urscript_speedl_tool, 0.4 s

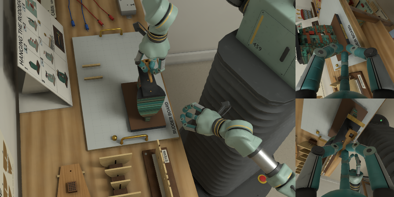R 97 967 808, -3 100 0, 98 3 19, 7, tips 0 -14 147, 9 6 145, -8 5 145. L 238 1115 731, -55 55 63, 78 60 16, 9, tips 0 12 146, 11 -6 147, -11 -6 147. Base. Camera 1215, 7 81 58, 100 -9 0

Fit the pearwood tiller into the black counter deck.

speedl(in_tool([-0.001, -0.001, 0.018, 0.00, 0.01, -0.01]), a=5) # right
rq_move(255) # right
set_thumb([0.000, 0.006, -0.001]) # right
set_index([0.000, 0.000, 0.000]) # right
set_middle([0.000, 0.002, 0.004]) # right
speedl(in_tool([0.000, 0.000, 0.000, 0.00, 0.00, 0.00]), a=5) # left
rq_move(239) # left
set_thumb([0.000, 0.000, 0.000]) # left
set_index([0.000, 0.000, 0.000]) # left
set_middle([0.000, 0.000, 0.000]) # left
set_base([0.000, 0.000, 0.000])
